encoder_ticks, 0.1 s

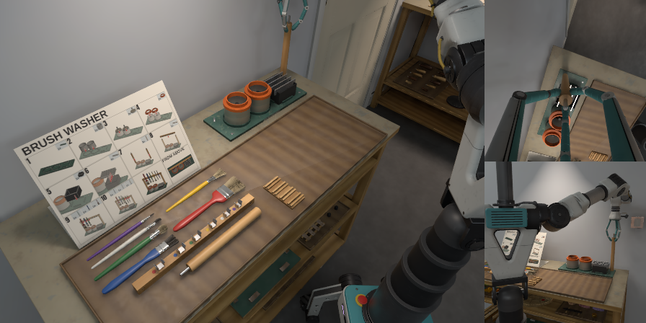R joints -16 118 -25 52 -40 77 8, 382 -780 251, 0 0 -100, -58 81 0, 20, tips 0 -16 199, 14 8 199, -14 9 200. Torso joints 383. Base. Camera 532 499 851, 0 -70 -72, -100 -2 2
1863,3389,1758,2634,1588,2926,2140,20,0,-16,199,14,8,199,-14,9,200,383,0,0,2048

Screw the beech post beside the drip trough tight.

1862,3391,1755,2634,1592,2926,2164,5,0,-4,195,1,1,194,-1,0,194,383,0,0,2048
